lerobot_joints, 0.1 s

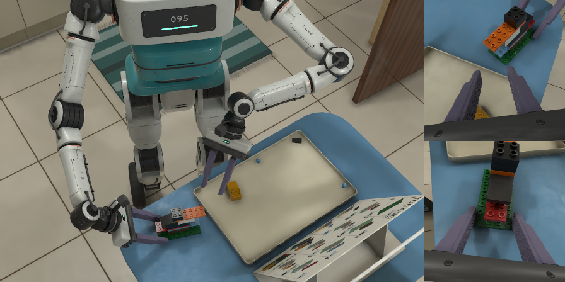R joints 45 21 -34 48 -94 82 -92, 549 -124 17, -5 73 -68, 100 7 0, 62. L joints 67 41 -92 119 -144 58 55, 479 44 104, 50 -36 -78, -58 -81 0, 44. Torso joints 398. Base. Camera 1241 -133 1462, -56 12 -82, 18 98 3
{"right_j1.pos": 44.6, "right_j2.pos": 21.4, "right_j3.pos": -34.4, "right_j4.pos": 47.8, "right_j5.pos": -94.4, "right_j6.pos": 81.8, "right_j7.pos": -92.2, "right_grip.pos": 49, "left_j1.pos": 66.8, "left_j2.pos": 40.5, "left_j3.pos": -91.6, "left_j4.pos": 118.9, "left_j5.pos": -144.0, "left_j6.pos": 58.4, "left_j7.pos": 54.8, "left_grip.pos": 35, "t1.pos": 398.4, "forward.pos": 0.0, "left.pos": 0.0, "turn_left.pos": 0.0}

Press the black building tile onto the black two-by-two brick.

{"right_j1.pos": 44.5, "right_j2.pos": 21.3, "right_j3.pos": -34.5, "right_j4.pos": 47.5, "right_j5.pos": -94.7, "right_j6.pos": 81.5, "right_j7.pos": -92.5, "right_grip.pos": 41, "left_j1.pos": 64.3, "left_j2.pos": 39.5, "left_j3.pos": -91.7, "left_j4.pos": 121.6, "left_j5.pos": -150.3, "left_j6.pos": 66.3, "left_j7.pos": 65.8, "left_grip.pos": 34, "t1.pos": 399.3, "forward.pos": 0.0, "left.pos": 0.0, "turn_left.pos": 0.0}
